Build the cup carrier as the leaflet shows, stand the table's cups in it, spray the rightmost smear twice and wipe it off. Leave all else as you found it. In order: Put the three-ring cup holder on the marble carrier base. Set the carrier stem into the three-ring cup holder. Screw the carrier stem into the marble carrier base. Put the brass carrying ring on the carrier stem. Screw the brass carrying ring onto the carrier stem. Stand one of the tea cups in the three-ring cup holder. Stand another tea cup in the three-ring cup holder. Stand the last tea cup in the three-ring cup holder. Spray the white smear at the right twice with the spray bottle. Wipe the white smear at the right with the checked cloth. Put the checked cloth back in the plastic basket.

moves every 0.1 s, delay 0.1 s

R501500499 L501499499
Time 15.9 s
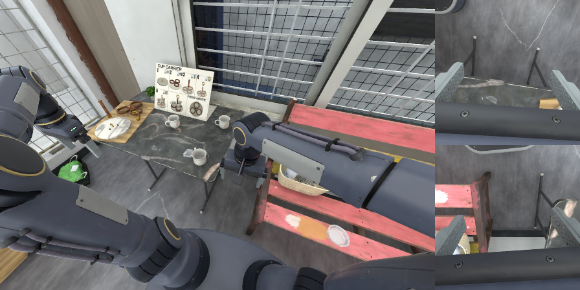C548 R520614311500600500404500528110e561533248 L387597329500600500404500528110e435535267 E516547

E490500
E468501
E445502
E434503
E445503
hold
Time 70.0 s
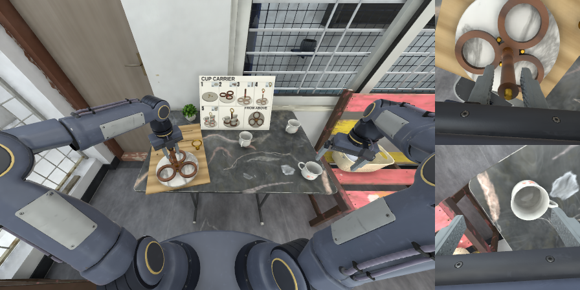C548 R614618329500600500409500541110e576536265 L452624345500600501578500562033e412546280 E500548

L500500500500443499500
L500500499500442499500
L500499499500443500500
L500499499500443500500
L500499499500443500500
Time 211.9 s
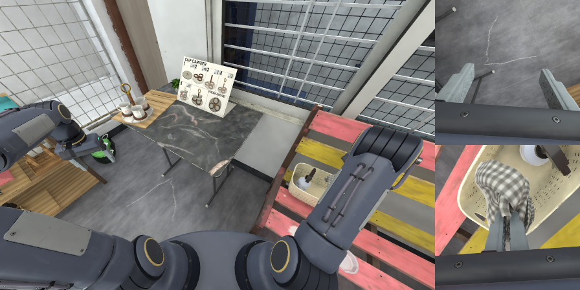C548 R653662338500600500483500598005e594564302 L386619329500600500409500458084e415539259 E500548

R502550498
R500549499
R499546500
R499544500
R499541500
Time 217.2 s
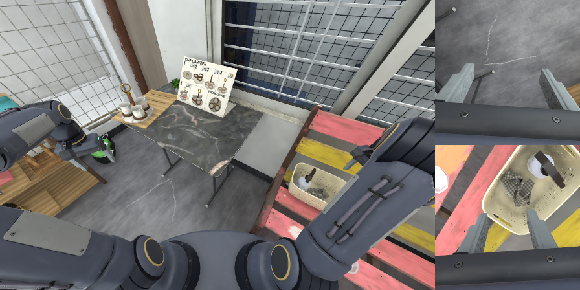C548 R642637328500600500483500598048e584547286 L386619329500600500409500458084e415539259 E500548

done
